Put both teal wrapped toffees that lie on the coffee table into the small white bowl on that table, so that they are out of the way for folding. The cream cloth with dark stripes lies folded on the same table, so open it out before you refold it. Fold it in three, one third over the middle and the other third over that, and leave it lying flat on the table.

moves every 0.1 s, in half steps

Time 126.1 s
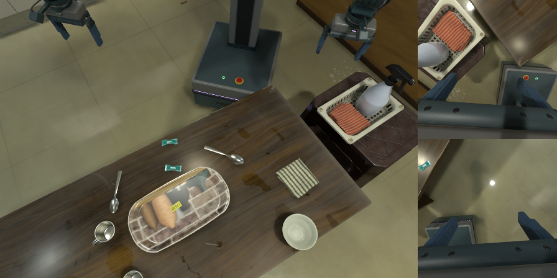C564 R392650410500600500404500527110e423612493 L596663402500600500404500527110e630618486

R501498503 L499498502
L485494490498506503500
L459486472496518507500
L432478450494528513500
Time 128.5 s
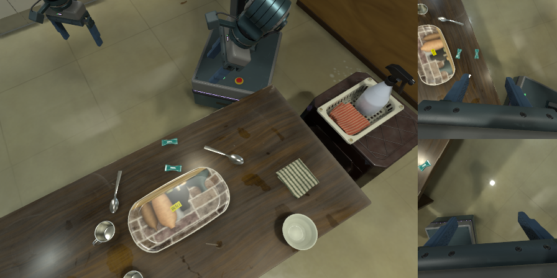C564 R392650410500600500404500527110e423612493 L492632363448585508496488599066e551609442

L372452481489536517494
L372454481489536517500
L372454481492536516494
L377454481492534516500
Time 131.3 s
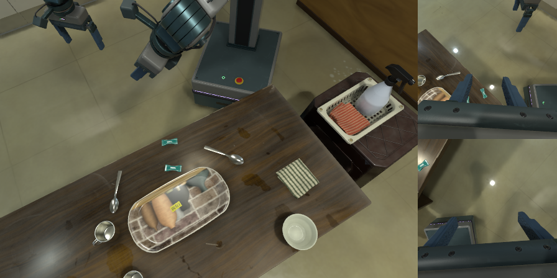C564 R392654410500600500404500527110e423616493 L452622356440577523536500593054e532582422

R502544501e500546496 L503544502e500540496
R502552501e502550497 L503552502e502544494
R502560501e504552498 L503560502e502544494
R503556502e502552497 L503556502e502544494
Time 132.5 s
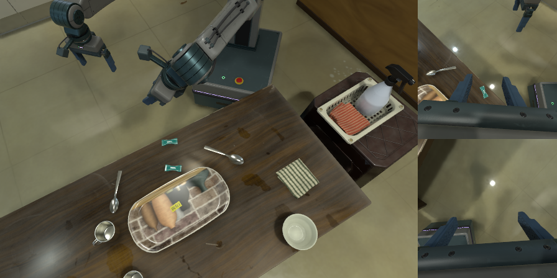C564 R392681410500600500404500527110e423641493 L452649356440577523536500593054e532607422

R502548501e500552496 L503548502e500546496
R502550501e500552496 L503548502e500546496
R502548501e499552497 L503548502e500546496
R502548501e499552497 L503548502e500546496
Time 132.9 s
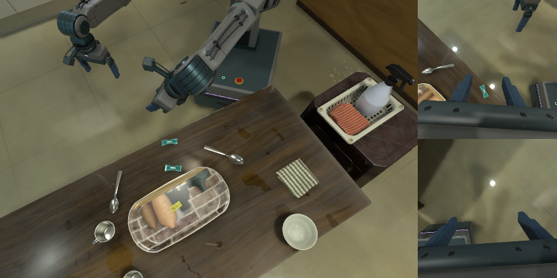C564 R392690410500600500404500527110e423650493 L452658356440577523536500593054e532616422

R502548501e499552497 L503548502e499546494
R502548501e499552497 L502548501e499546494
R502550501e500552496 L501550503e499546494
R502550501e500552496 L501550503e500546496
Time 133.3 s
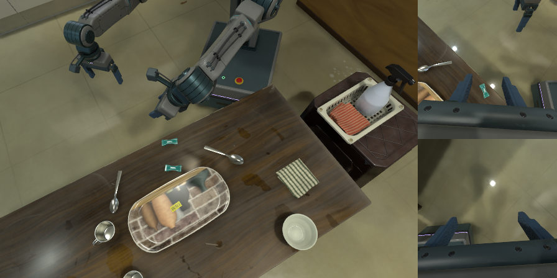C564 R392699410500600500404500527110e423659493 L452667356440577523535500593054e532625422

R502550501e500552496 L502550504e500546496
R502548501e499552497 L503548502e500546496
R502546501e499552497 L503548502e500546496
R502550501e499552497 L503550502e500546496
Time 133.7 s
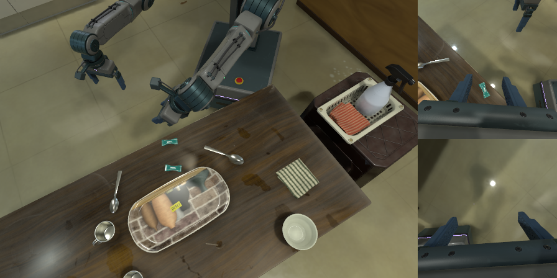C564 R392708410500600500404500527110e423668493 L452676356440577523536500593054e532634422

R502550501e499552497 L503550502e500546496
R502548501e499552497 L502548501e500546496
R502548501e499552497 L502550501e500546496
R502548501e499552497 L502548501e500546496
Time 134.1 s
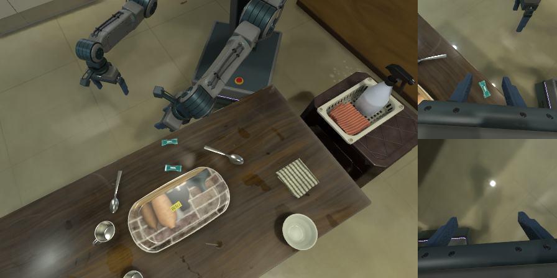C564 R392717410500600500404500527110e423677493 L452685356440577523535500593054e532643422

R502548501e499552497 L502548504e500546496
R502546501e499550497 L503546502e500546496
R502546501e499550497 L503546502e500546496
R502546501e499550497 L502546501e500544496
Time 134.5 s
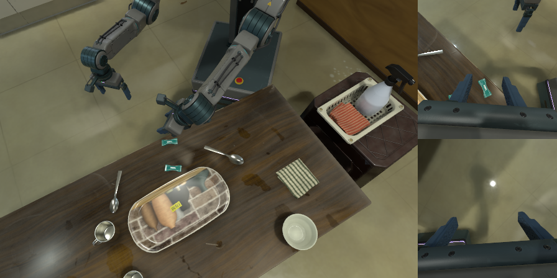C564 R392725410500600500404500527110e423686493 L452694356440577523536500593054e532651422

R502548501e499550497 L502546501e500544496
R500548500e499550497 L502548501e500544496
R500548500e499550497 L501548503e500546496
R502548501e499552497 L502548504e500546496
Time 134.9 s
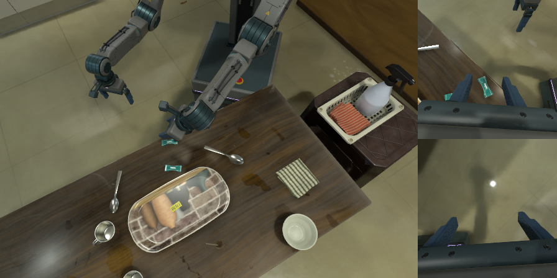C564 R392734410500600500404500527110e423694493 L452702356440577523535500593054e532660422

R502548501e501552498 L503548502e500546496
R502548501e501552498 L503548502e500546496
R502546501e499550497 L502548501e500546496
R502544501e499550497 L502544501e500546496
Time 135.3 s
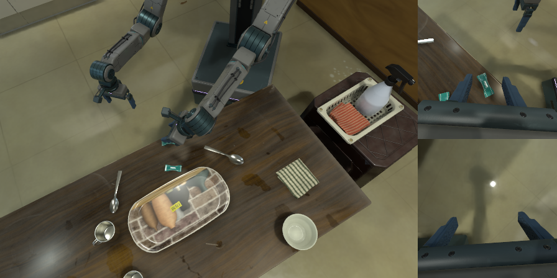C564 R392743410500600500404500527110e423703493 L452711356440577523535500593054e532669422

R502538501e498550496 L502540501e499546497
R500532500e498546496 L502532501e499542497
R500524500e498536496 L501524503e499532497
R500516500e499522497 L501514503e499518497
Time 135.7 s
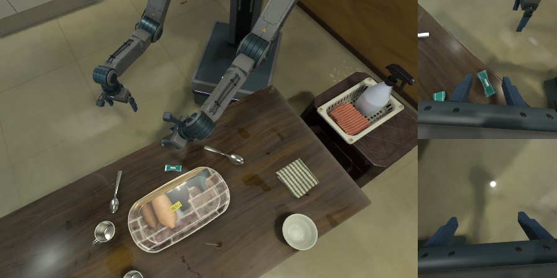C564 R392749410500600500404500527110e423711493 L452717356440577523536500593054e532677422

Re501510498 Le500506496
R502502501 L503502502
hold
hold
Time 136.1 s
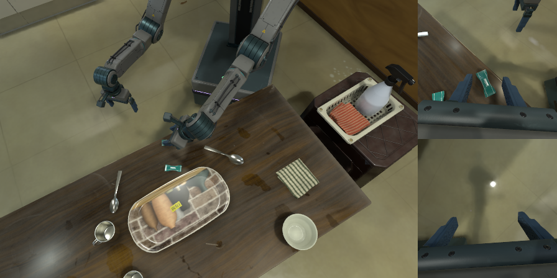C564 R392750410500600500404500527110e423712493 L452717357440577523535500593054e531678422

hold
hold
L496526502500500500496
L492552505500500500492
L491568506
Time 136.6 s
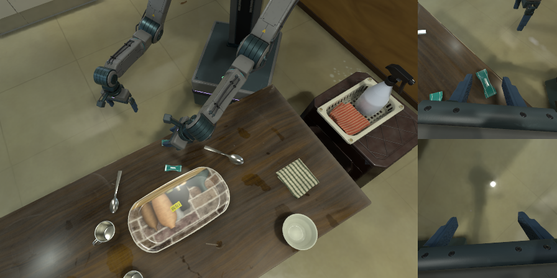C564 R392750410500600500404500527110e423712493 L452721357440577523536500593050e531677422

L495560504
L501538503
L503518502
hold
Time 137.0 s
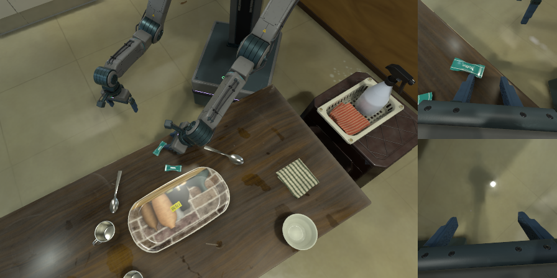C564 R392750410500600500404500527110e423712493 L451729357440577523536500593046e532676421

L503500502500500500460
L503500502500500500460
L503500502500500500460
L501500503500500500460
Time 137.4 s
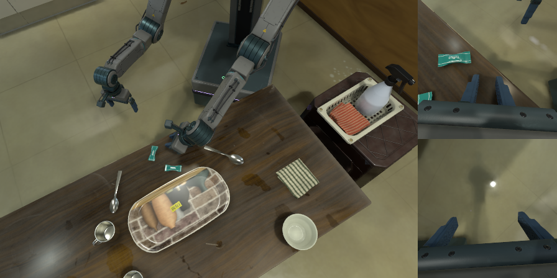C564 R392750410500600500404500527110e423712493 L451729357440576523535500594019e532677421

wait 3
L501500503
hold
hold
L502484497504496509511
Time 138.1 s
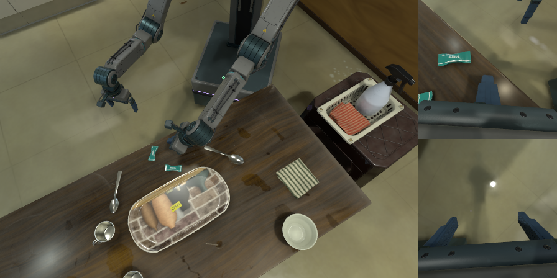C564 R392750410500600500404500527110e423712493 L451729357440577523535500594000e532676421

L505466492507490519522
L510452480507482526500
L515450469508476524529
L515460457505468515500
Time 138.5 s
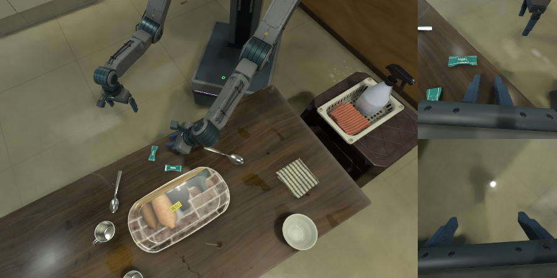C564 R392750410500600500404500527110e423712493 L452724354430568520527500596029e535681422

L515472450502462504507
L514482445500458496500
L517488440500456493507
L517488435499456490500
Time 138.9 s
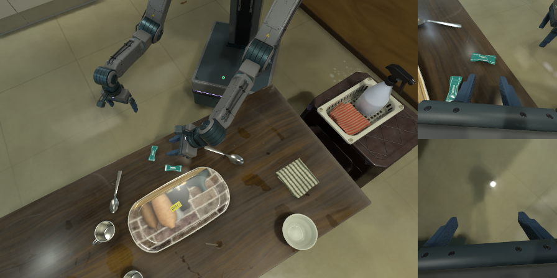C564 R392750410500600500404500527110e423712493 L454720345427568504505499600043e537684423

L517490435499456490506
L516488437499456490500
L516488441500458493503
L514490452500464493500
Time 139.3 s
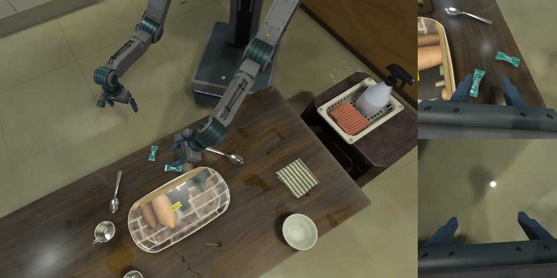C564 R392750410500600500404500527110e423712493 L457719334432572486479499598052e537682422

L511492464499474494500
L506494480499484497500
hold
hold
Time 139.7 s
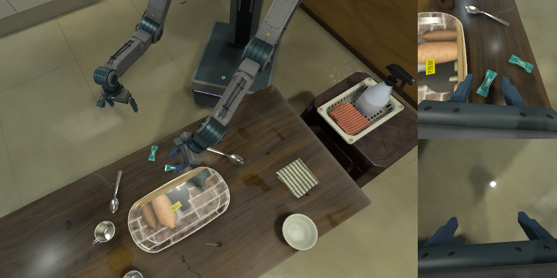C564 R392750410500600500404500527110e423712493 L458718329436574478467500595052e536681421

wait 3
L502498501
L500498500
hold
hold
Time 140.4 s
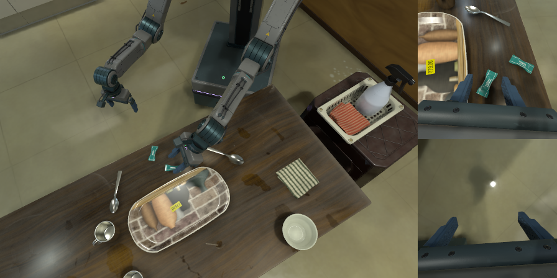C564 R392750410500600500404500527110e423712493 L458719329436574478467500594052e536681421

hold
L495520504500500500492
L490544505500500500490
L490558505
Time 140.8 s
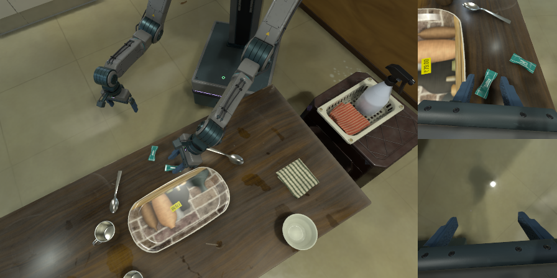C564 R392750410500600500404500527110e423712493 L457723329436574478467500594042e536680421

L495554504
L501534503
hold
hold
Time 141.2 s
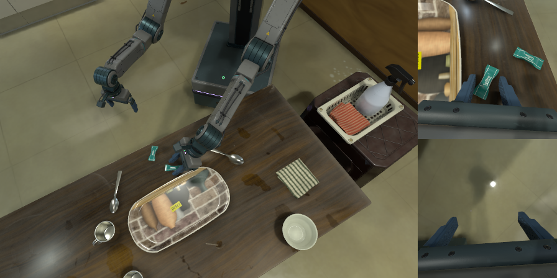C564 R392750410500600500404500527110e423712493 L456729329436574478467500594042e536679420

L502498501500500500460
L502498501500500500460
L502496501500500500460
hold
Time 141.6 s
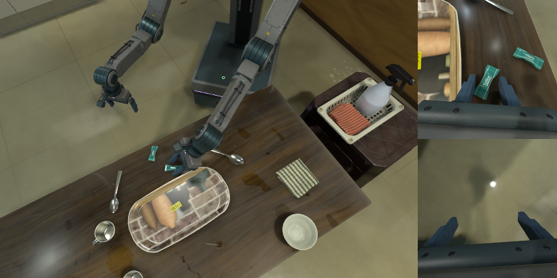C564 R392750410500600500404500527110e423712493 L456729329436574478467500594036e536679420

hold
L502498504500500500475
hold
hold
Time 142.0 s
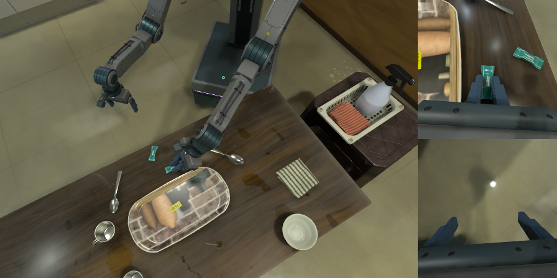C564 R392750410500600500404500527110e423712493 L456729329436574478467500594017e536679420

hold
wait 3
R507482488497502501497 L509466496502500494500
R515466476494502501492 L520436491503498488500
R525448461491504504500 L539414480506492483500
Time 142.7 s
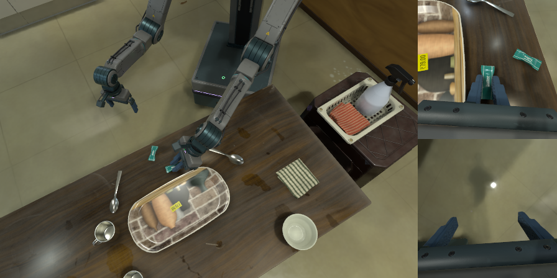C564 R393747407500600498404500528109e423712492 L458724328439577479467500594017e536679420

R532438454491504504487 L558420473509486478500
R535434449490504505500 L576440463511476476500
R536432447491504504495 L586458457512470474500
R534432446488504504500 L595470454512464477500
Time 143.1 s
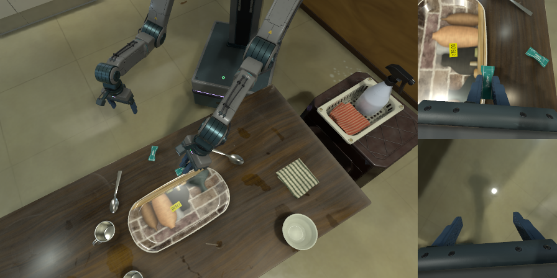C564 R399736399497600492405500531092e427711485 L470714322454585476454500589017e537674416

R534430446488504504495 L599472452510462480500
R537432445488504504500 L606474449510462485500
R538434444488506504495 L610474446506466490500
R543440440488506504500 L614472444504470493500
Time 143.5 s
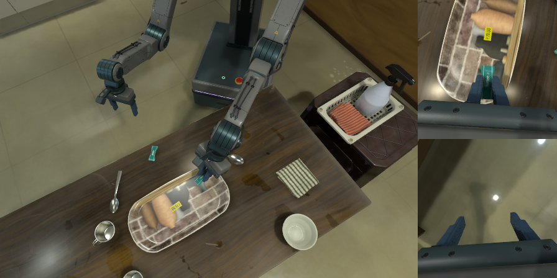C564 R405725389495599485406500534082e432709477 L488710313467590473436500577017e542671411

R542446437488506504494 L615472442502474497500
R547456433490504505500 L617472442501476498500
R548462431490506505495 L616476443500476500500
R552472429490506505500 L617482442496472502500
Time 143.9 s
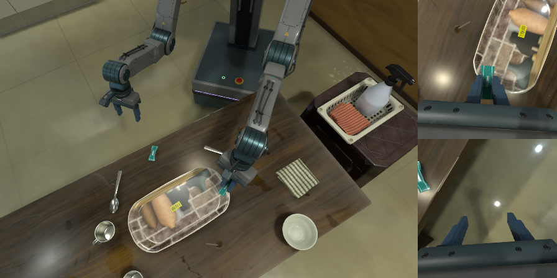C564 R412718378491597479407499537071e440706468 L507706303472591469425500567017e551669406

R552478429491508504496 L616492443493466503500
R555486428491506504500 L617500442490464505500
R555492428491508504495 L617506442487466509500
R556496427490506505500 L617508442484470511500
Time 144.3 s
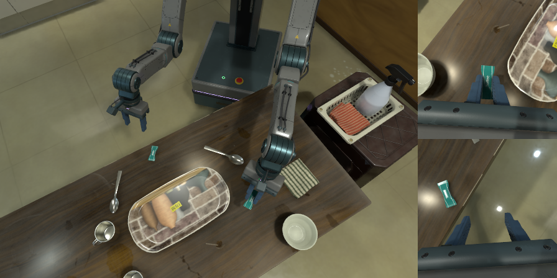C564 R422717365488596475409500541062e449702459 L527707293476588459414500551017e561670403

R555500428490506505495 L617508442479474510500
R555500428490506505500 L617508442476476511500
R555502428491508504497 L617508442472478511500
R552500433491506504500 L617506442469478511500
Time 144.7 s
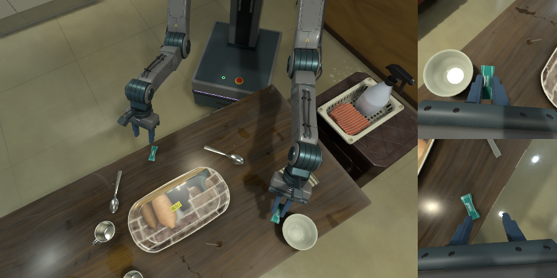C564 R431717353485594471410499544054e458698453 L547709283477579444407500538017e573673403

R547500440491506504500 L614508444469480511500
R539500454492504502500 L597504452473482509500
R527498465 L575502464479486508500
R513498482497502501500 L545500481
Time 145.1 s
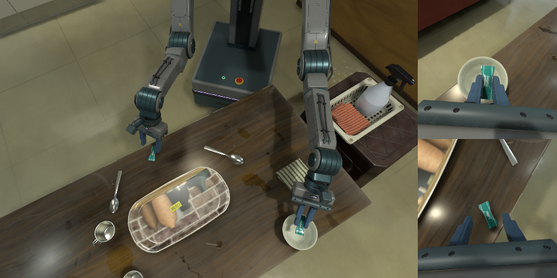C564 R437718345483593467411500546054e463693448 L563710275479569431404500528017e582676403

R504498493497500501497 L521498492
R503498499499500502497 L506496499497498501500
R502498501500500500497
hold
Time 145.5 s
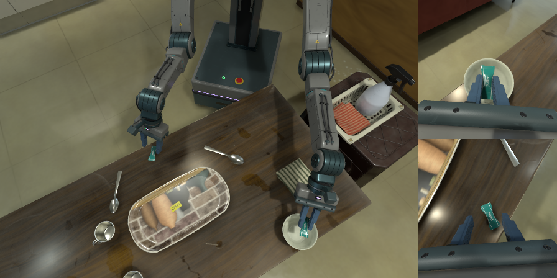C564 R438718344482593467411500547051e464693448 L565710274480568429404500527017e584676403

R499496502
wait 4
R498496503 L498494503
hold
hold
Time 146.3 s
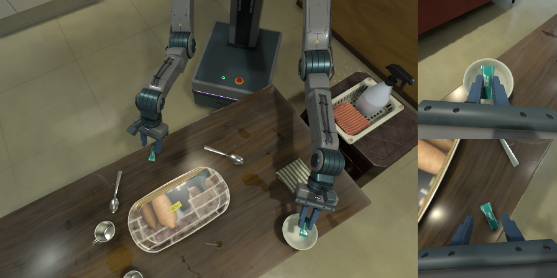C564 R437717344482593467412500547051e464693448 L564710274480568429404500527017e583676403

L498496503
R501496503
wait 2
R497506501508498495500 L497508501498498499500
R496516500517494492497 L498522499497496501500
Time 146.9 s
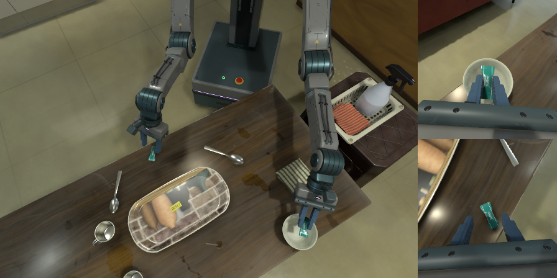C564 R438718345483593468411500546051e464692447 L564710274480568429404500527017e583676403

R493526500527492487500 L497534498497492501500
R493532500531490484500 L497540498496492502500
R492532502528492485500 L497538498494492501500
R494532501522494488500 L497536498496492500500
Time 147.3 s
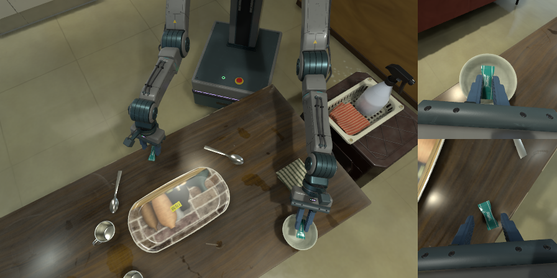C564 R436723344492598483409499542048e458684441 L563717273483566427403500523017e582677404

R496536502 L498532499496492500500
R498538503 L498526499
R499530502 L499516502497496501500
R501514503500500500497
